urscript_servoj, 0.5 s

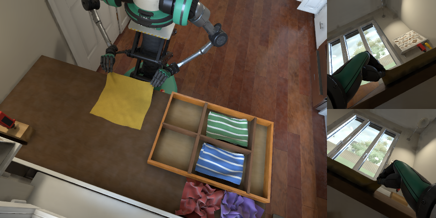R joints -15 49 -38 115 -128 -55 149, 384 -134 783, 90 34 -28, 27 7 96, 0, tips 14 44 125, 21 51 126, 5 50 126, -12 47 122, -28 49 109. L joints -16 49 -37 115 -127 -56 149, 382 138 782, 90 -33 -29, -28 7 -96, 0, tips 13 -41 125, 18 -52 126, 2 -49 126, -12 -47 122, -27 -49 109. Torso joints 190. Base. Camera 1050 348 1764, -47 -8 -88, -30 95 7
servoj([-0.2555, 0.8605, -0.6644, 2.0037, -2.2306, -0.9645, 2.5974]) # right
rq_move(255) # right
set_thumb([0.014, 0.044, 0.125]) # right
set_index([0.021, 0.051, 0.126]) # right
set_middle([0.005, 0.050, 0.126]) # right
set_ring([-0.012, 0.047, 0.122]) # right
set_little([-0.028, 0.049, 0.109]) # right
servoj([-0.2731, 0.8633, -0.6511, 2.0086, -2.2243, -0.9698, 2.5918]) # left
rq_move(255) # left
set_thumb([0.013, -0.041, 0.125]) # left
set_index([0.018, -0.052, 0.126]) # left
set_middle([0.002, -0.049, 0.126]) # left
set_ring([-0.012, -0.047, 0.122]) # left
set_little([-0.027, -0.049, 0.109]) # left
set_torso([0.190])
set_base([0.000, 0.000, 0.0000])

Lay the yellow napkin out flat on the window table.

servoj([-0.2913, 0.8864, -0.5788, 2.1322, -2.0603, -0.8036, 2.4910]) # right
set_thumb([0.018, 0.075, 0.111]) # right
set_index([0.019, 0.032, 0.117]) # right
set_middle([0.005, 0.041, 0.121]) # right
set_ring([-0.012, 0.048, 0.122]) # right
servoj([-0.3031, 0.9036, -0.5656, 2.1295, -2.0550, -0.8220, 2.5209]) # left
set_thumb([0.019, -0.071, 0.110]) # left
set_index([0.020, -0.034, 0.118]) # left
set_middle([0.005, -0.038, 0.121]) # left
